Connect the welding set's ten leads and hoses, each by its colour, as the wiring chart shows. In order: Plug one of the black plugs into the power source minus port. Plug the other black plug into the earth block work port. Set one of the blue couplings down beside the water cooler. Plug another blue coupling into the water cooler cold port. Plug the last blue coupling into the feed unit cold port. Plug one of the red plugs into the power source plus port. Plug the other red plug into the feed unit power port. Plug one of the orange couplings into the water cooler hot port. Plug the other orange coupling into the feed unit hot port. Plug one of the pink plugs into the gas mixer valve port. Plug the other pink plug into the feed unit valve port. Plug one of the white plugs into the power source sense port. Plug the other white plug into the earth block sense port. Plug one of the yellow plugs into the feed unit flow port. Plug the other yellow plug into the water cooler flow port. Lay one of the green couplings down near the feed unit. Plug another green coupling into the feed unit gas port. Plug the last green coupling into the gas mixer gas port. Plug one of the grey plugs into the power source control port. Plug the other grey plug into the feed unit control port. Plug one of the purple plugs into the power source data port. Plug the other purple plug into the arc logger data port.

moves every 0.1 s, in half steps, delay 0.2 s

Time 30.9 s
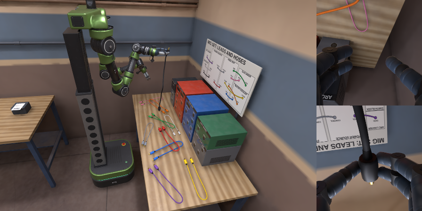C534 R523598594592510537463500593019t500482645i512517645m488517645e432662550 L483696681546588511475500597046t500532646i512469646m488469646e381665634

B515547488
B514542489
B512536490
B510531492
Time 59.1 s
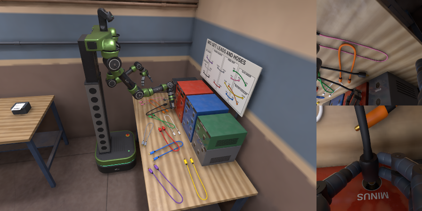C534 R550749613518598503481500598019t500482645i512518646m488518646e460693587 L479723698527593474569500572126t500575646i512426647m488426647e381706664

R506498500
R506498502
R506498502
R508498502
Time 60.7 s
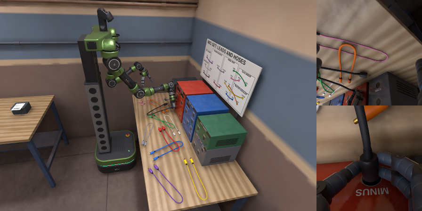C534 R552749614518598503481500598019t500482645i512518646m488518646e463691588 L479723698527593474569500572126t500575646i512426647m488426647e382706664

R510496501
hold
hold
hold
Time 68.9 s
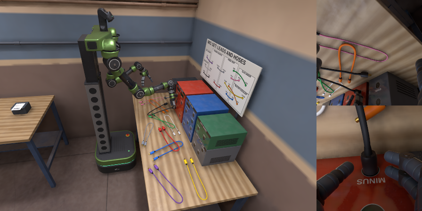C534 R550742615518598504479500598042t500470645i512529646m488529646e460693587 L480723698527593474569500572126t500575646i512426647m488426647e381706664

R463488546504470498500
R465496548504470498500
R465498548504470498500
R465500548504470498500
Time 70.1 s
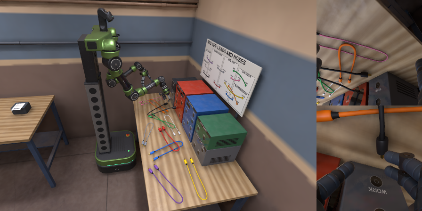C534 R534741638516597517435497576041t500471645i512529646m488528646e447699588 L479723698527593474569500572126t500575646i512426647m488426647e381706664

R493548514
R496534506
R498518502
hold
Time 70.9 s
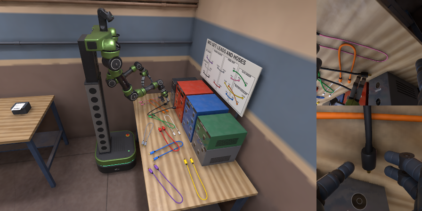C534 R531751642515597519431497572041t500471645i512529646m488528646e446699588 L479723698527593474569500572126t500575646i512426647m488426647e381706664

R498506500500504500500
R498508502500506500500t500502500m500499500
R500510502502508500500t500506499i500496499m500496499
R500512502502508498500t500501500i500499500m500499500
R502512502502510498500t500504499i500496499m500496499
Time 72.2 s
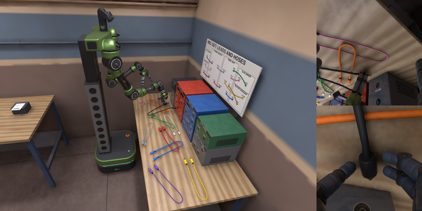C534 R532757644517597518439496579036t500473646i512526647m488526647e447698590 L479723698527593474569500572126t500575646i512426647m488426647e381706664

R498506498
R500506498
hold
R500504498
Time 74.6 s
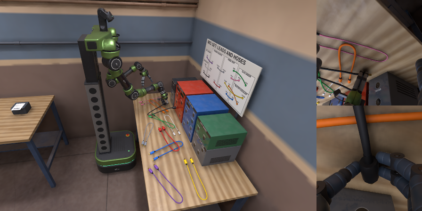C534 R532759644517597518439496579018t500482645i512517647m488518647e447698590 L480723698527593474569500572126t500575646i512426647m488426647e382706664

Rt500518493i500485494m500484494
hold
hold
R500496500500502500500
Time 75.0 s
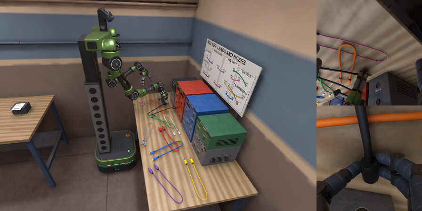C534 R532759644517597518439496579019t500482645i512517647m488518647e447698590 L479723698527593474569500572126t500575646i512426647m488426647e381706664

R500490500500504500500
R500482502500508500500
R498474502500512500500
R500470504502516500500
R502472504502518500500
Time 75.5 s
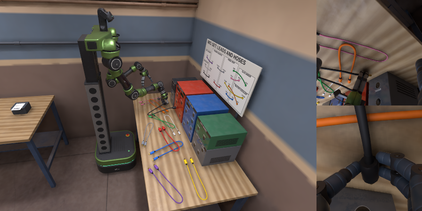C534 R532757644518597517441496581019t500482645i512517647m488518647e448698591 L480723698527593474569500572126t500575646i512426647m488426647e381706664

R504476506502520498500t500521491i500483493m500482493
R504482506502520498500t500524489i500481492m500480491
R502486506504520498500t500526487i500479490m500478490
R504488506504520500500i500479491
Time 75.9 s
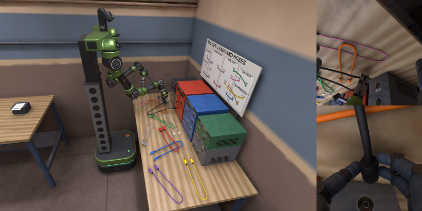C534 R533753645520597516449496586019t500482645i512517647m488518647e449697593 L479723698527593474569500572126t500575646i512426647m488426647e381706664

R504490506504520500500t500526488
R504492508504520498500
R504494508504520498500
R504492508504520498500
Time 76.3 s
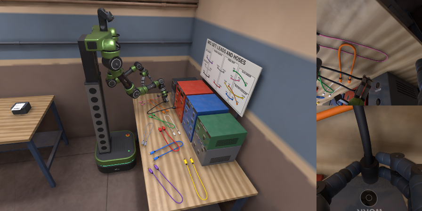C534 R534752646522596516459494591018t500482645i512517646m488518646e451695595 L479723698527593474569500572126t500575646i512426647m488426647e381706664

R504492508504520498500
R504492508504520498500
R504494506504518498500
R504494506504518498500
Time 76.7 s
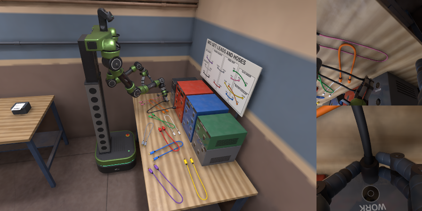C534 R535751647526595516469493595018t500482645i512517646m488518646e452694597 L479723698527593474569500572126t500575646i512426647m488426647e381706664

hold
R500496502502510500500
hold
hold
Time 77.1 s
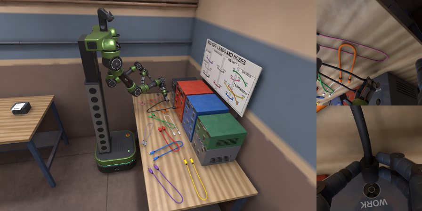C534 R536750648528595515477491597018t500482645i512517646m488518646e453693598 L480723698527593474569500572126t500575646i512426647m488426647e381706664

hold
hold
R502498500
R506496500
R508496500
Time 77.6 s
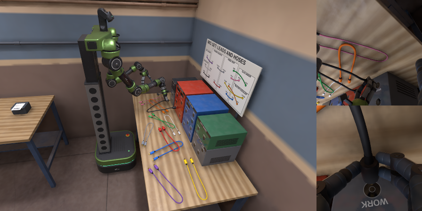C534 R536750649528595515479491597018t500482645i512517646m488518646e454692598 L479723698527593474569500572126t500575646i512426647m488426647e381706664

R510496501
R510498501
R510498501
R510498501
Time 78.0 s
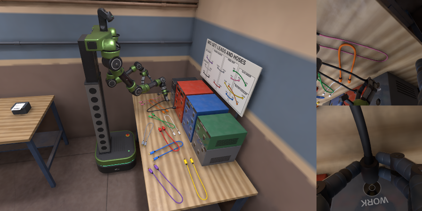C534 R537750649528595515479491597018t500482645i512517646m488518646e455691599 L479723698527593474569500572126t500575646i512426647m488426647e381706664

R512496501
R510498499
R508498500
hold
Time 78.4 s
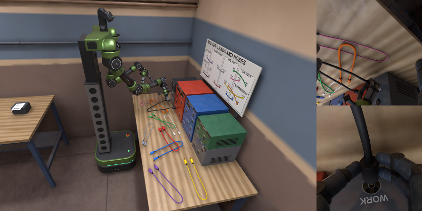C534 R539750649528595515479491597018t500482645i512517646m488518646e457690600 L479723698527593474569500572126t500575646i512426647m488426647e381706664

R504496500
hold
R502498500
R502498498
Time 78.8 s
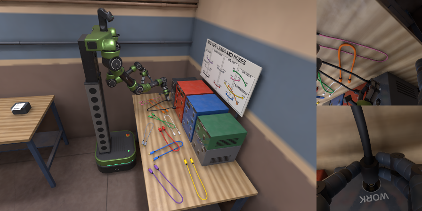C534 R540750650528595515479491597018t500482645i512517646m488518646e457689600 L479723698527593474569500572126t500575646i512426647m488426647e381706664

R502498498
R502498498
R502498500
R504498500
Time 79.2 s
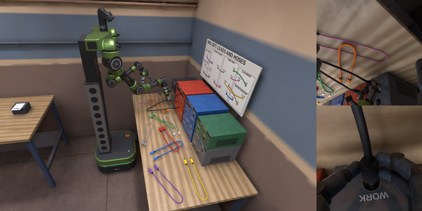C534 R541750650528595515479491597018t500482645i512517646m488518646e458689601 L479723698527593474569500572126t500575646i512426647m488426647e381706664

R504498500
R504498500
R506498500
R506498500
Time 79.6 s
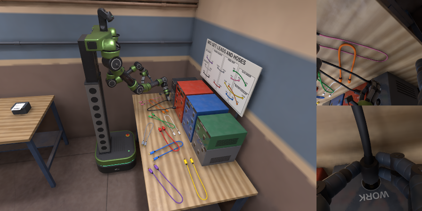C534 R542750650528595515479491597018t500482645i512517646m488518646e458689601 L479723698527593474569500572126t500575646i512426647m488426647e381706664

R508498502
R508498502
R508496502
R508498502
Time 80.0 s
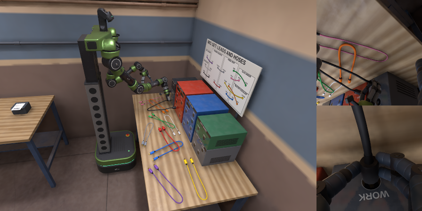C534 R542750650528595514479491597018t500482645i512517646m488518646e459688601 L479723698527593474569500572126t500575646i512426647m488426647e381706664

R508498500t500525489i500479491m500478491
R506498500
R506498500
R508498502
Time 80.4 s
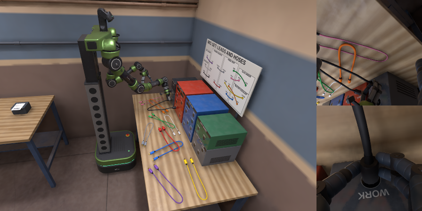C534 R543750650528595514479491597018t500482645i512517646m488518646e460687602 L479723698527593474569500572126t500575646i512426647m488426647e382706664

R510498501
R512496501
R498498498
R498498498
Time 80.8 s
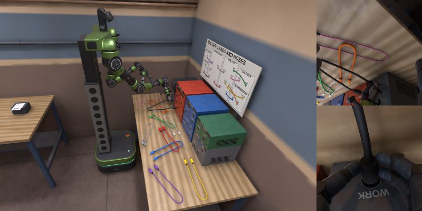C534 R544750650528595514479491597018t500482645i512517646m488518646e461687602 L479723698527593474569500572126t500575646i512426647m488426647e382706664

hold
hold
hold
hold
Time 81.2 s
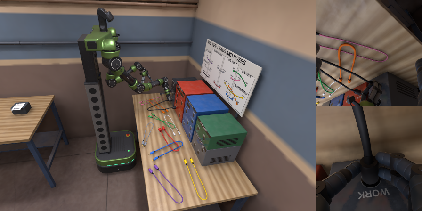C534 R544750650528595515479491597018t500482645i512517646m488518646e460687602 L480723698527593474569500572126t500575646i512426647m488426647e382706664

hold
R500498498
R502496500
hold
R504496500
R506496500i500478490
R508496500
hold
R510496501
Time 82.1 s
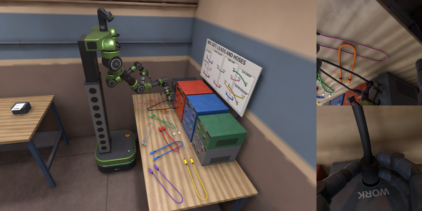C534 R544750650528595514479491597018t500482645i512517646m488518646e460687602 L479723698527593474569500572126t500575646i512426647m488426647e381706664

hold
R512496501
hold
R514496501
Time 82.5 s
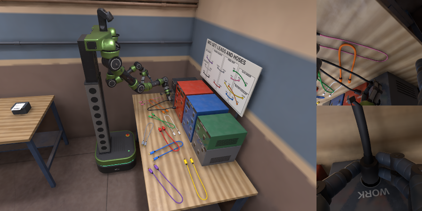C534 R544750650527595514479491597018t500482645i512517646m488518646e461686602 L479723698527593474569500572126t500575646i512426647m488426647e382706664

hold
R514496501
R514496501
R512496501
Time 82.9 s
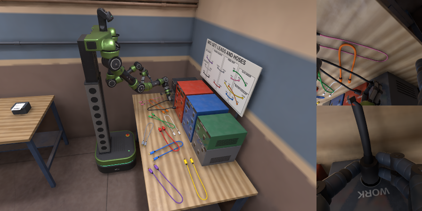C534 R545750650527595514479491597018t500482645i512517646m488518646e462686603 L479723698527593474569500572126t500575646i512426647m488426647e382706664

R512496501
hold
hold
hold
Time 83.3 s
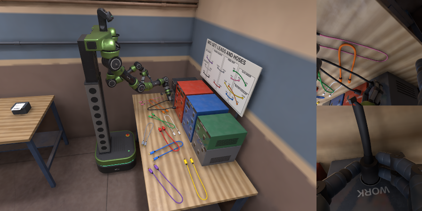C534 R545750651527595514479491597018t500482645i512517646m488518646e462685603 L479723698527593474569500572126t500575646i512426647m488426647e382706664

hold
R508496502
R506496500t500526487i500480491m500479491
R504496500
R502496500
hold
R500496500
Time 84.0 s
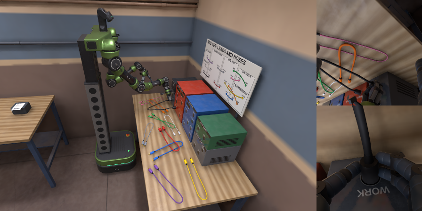C534 R545750650528595514479491597018t500482644i512517646m488518646e462686603 L479723698527593474569500572126t500575646i512426647m488426647e382706664

R498496500
R496496498
R494496498
hold
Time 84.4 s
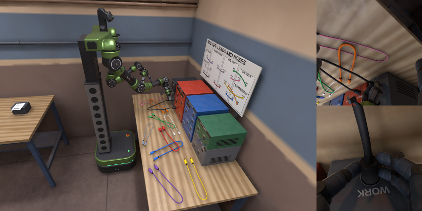C534 R545750650528595515479491597018t500482644i512517646m488518646e461686602 L480723698527593474569500572126t500575646i512426647m488426647e382706664

hold
hold
hold
hold
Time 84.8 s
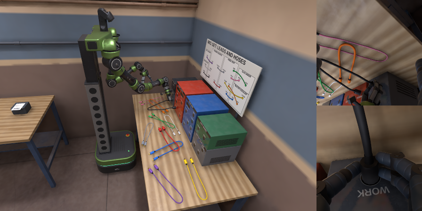C534 R545750650528595515479491597018t500482644i512517646m488518646e461687602 L480723698527593474569500572126t500575646i512426647m488426647e381706664

R498498498
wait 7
R498498498t500519492i500485494m500484494
Rt500506498i500496499m500495499
Rt500499500i500501500m500501500
Rt500498500i500502500m500502500
Rt500497500i500503500m500503500
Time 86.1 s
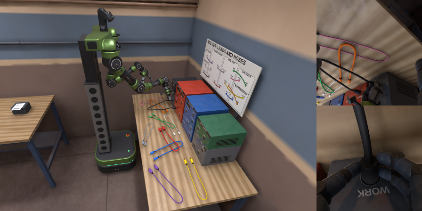C534 R545750650528595515479491597021t500480645i512519647m488519647e461686602 L479723698527593474569500572126t500575646i512426647m488426647e381706664

Rt500496500i500505500m500504500
Rt500491500i500509500m500508500
Rt500493501
Ri500505500m500505500
Rm500502500
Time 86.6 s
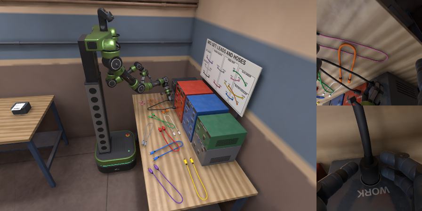C534 R545750650528595515479491597036t500473645i512526647m488526647e461686602 L479723698527593474569500572126t500575646i512426647m488426647e381706664

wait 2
R494492498
R492482496500500498500
R486466497
R484450495502502498500
